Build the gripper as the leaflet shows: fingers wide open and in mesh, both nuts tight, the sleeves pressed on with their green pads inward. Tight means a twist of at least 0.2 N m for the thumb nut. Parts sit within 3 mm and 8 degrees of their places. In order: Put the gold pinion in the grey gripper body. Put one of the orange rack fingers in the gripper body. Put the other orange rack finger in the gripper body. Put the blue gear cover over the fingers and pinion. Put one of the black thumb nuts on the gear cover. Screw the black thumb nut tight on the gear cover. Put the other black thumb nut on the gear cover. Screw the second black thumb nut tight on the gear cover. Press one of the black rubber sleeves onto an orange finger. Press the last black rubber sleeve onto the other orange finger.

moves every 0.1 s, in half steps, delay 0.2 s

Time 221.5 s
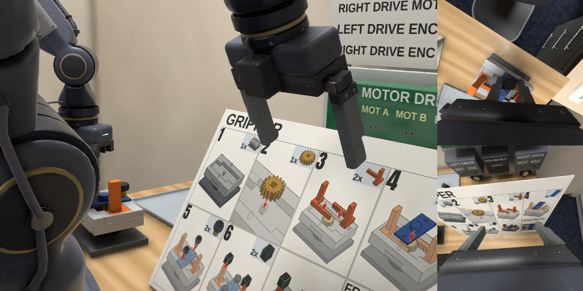C512 R526527373533591526562500421110e463445299 L440569459500600500408500539034e395447453

L500500500500392500500
L500500500500392500500
L499498498500392500500
L499498498500390500500
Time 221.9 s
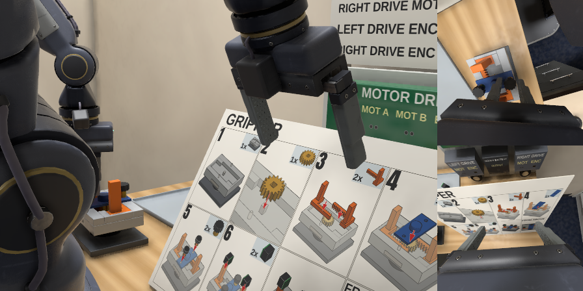C512 R526527373533591526562500421110e463445299 L440570459500600500405500470034e397446452

L500498500500390500500
L500500500500392500500
L500500500502390499500
L500500500502392499500
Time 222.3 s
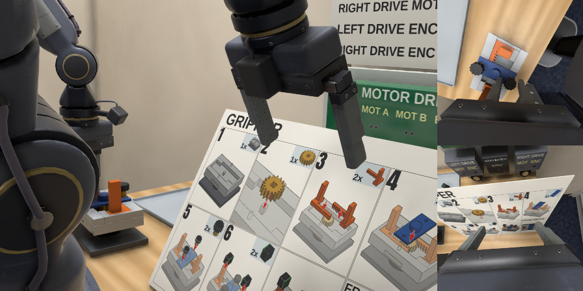C512 R526527373533591526562500421110e463445299 L440570459500600500451500413034e398445450

L499498498500392500500
L499498498499394498500
L499500498499404498500
L499500498500416500500
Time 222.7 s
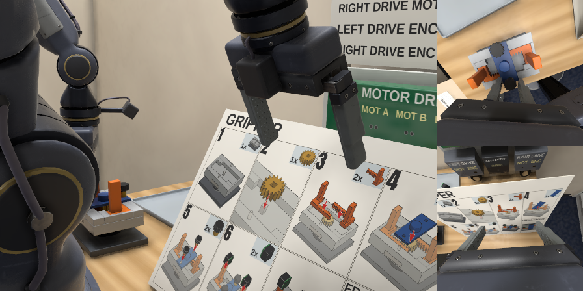C512 R526527373533591526562500421110e463445299 L440570459500600500527501404034e400445448

L499500498500440500500
L498500501500462500500
L498500501500480500500
hold
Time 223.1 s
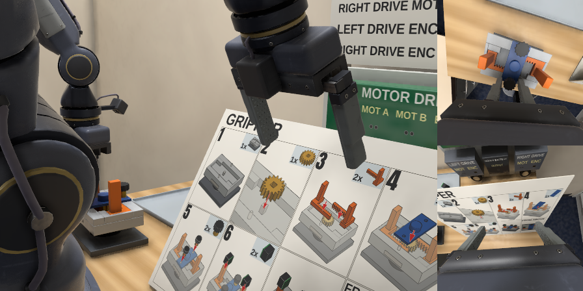C512 R526527373533591526562500421110e463445299 L440570459500600500576500434034e402444446

L499498498
hold
hold
hold
hold
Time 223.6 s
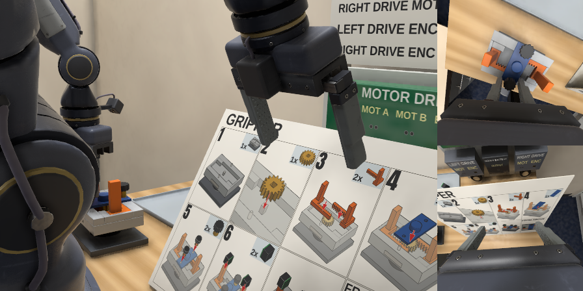C512 R526527373533591526562500421110e463445299 L440570459500600500581500441034e402444446

hold
hold
L499500498500500500493
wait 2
L498498501500500500504
hold
L500498500500500500493
L499500498
